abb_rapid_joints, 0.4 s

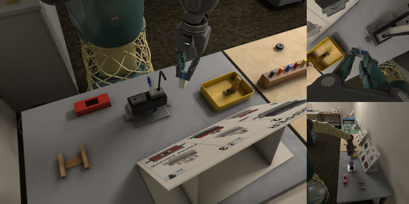R joints 149 -4 39 96 -19 -58 89, 665 141 135, 0 0 -100, -67 -74 0, 19. Torso joints 464. Camera 1069 -88 601, -55 17 -81, 30 96 0
MoveAbsJ [148.9,-4.4,38.8,95.7,-18.7,-58.2,88.6], vmax, fine, tool0;
g_MoveTo 19.1;
Set_torso [464.3];

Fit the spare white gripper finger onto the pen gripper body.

MoveAbsJ [149.3,-0.2,42.7,98.6,-23.4,-59.9,77.8], vmax, fine, tool0;
g_MoveTo 0.3;
